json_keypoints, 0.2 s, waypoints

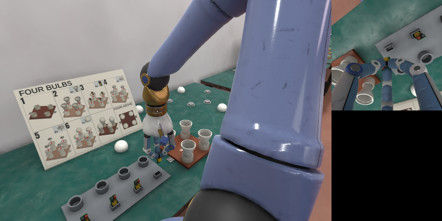R 377 -139 104, 0 0 -100, 84 54 0, 7, tips 0 -11 146, 9 6 146, -10 7 146. Base. Camera 24 125 491, 68 -57 -47, -65 -76 -2
{"arm": {"points": [376.9, -138.3, 224.4, 365.7, -146.0, 104.4, 388.3, -131.6, 104.3], "thumb": [0.0, -11.4, 146.4], "index": [9.5, 5.7, 145.7], "middle": [-9.6, 6.6, 146.3]}, "base": [0.0, 0.0, 0.000]}

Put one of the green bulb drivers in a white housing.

{"arm": {"points": [375.9, -175.6, 253.2, 367.2, -181.1, 133.2, 384.1, -170.4, 133.1], "thumb": [0.0, -3.4, 142.4], "index": [1.5, 0.7, 140.7], "middle": [-0.6, -1.4, 140.3]}}
